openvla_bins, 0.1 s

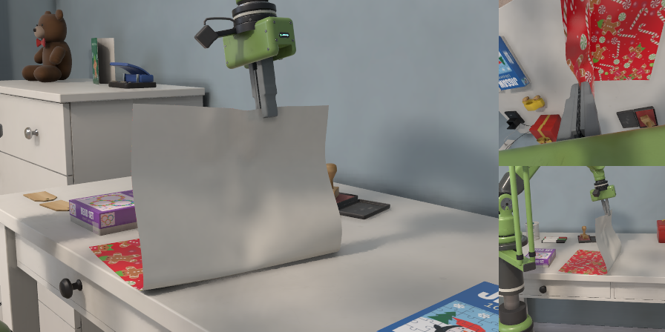R 27 -63 870, 13 99 2, -62 6 78, 1. Camera 306, 0 -98 -19

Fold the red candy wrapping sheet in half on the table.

128 129 127 129 128 128 1
